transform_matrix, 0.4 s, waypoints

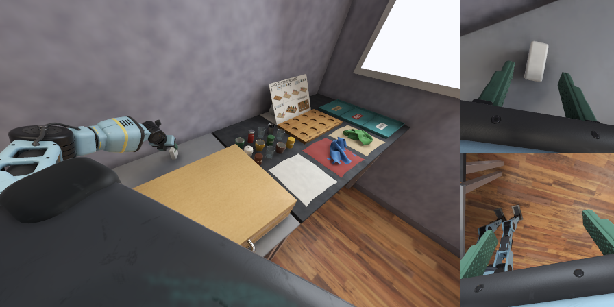R 409 -434 1237, 0 0 -100, 0 -100 0, 110. L 521 613 894, 47 22 -86, 42 -91 0, 57. Base. Head 26 43. Camera 86 36 1447, 66 32 -68, 43 -90 0
right matrix: 1.000 0.001 0.000 0.409 0.001 -1.000 0.001 -0.434 0.000 -0.001 -1.000 1.237; gripper: 0.110
left matrix: 0.777 0.420 0.468 0.521 0.357 -0.907 0.221 0.613 0.518 -0.005 -0.856 0.894; gripper: 0.057
base: 0.000 0.000 0.000
head: 0.449 0.751

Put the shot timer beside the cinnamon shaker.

right matrix: 1.000 0.001 0.000 0.409 0.001 -1.000 0.001 -0.434 0.000 -0.001 -1.000 1.238
left matrix: 0.773 0.420 0.475 0.546 0.355 -0.907 0.224 0.626 0.525 -0.005 -0.851 0.850; gripper: 0.049
head: 0.448 0.752
